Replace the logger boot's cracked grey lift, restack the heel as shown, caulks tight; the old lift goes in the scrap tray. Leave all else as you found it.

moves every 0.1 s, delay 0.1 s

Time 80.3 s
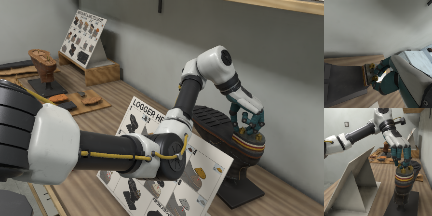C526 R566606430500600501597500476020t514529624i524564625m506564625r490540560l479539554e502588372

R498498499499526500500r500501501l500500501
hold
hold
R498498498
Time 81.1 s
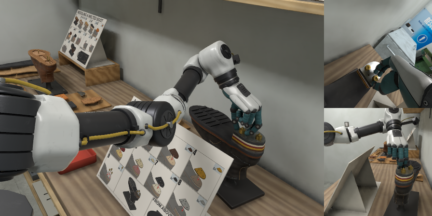C526 R566606430500600500581500441019t515529624i524564625m506563625r490540562l478539557e498577382

R498499499500498500500i500495500m500496500
R499498498500497500500t500504500i500499500m500499500l500501500
R499498498500495500500t500508498i499498499m500497498r500501498l500501498
R498498499500490500500t501512497i499497498m499496497r500500497l501500497
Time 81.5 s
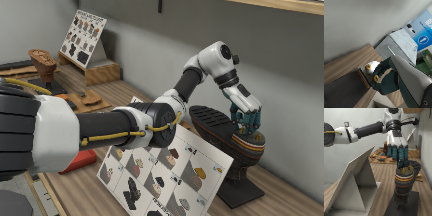C526 R566606430500600500583500444014t515529624i524559625m507558626r490540566l479539560e498578381

R498498499500478500500t501512496i499496498m499495497l501500497
R499498498500466500500i499495498m500495498r500500497l501500497
R499498498501454500500t500510497i499494498r500500497
R499498498501447500500r500500497l500500498
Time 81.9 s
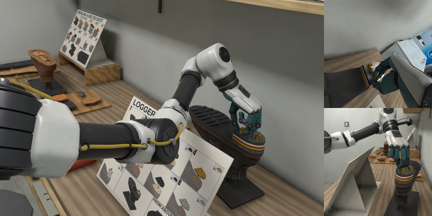C526 R566607430499600500595501470010t516533623i523559624m506557624r490540563l479539556e500586374

R499498498501443500500r500500497l500500498
R499498499500442500500
R499498499500441500500r500501497l500501498
R498498499501442500500
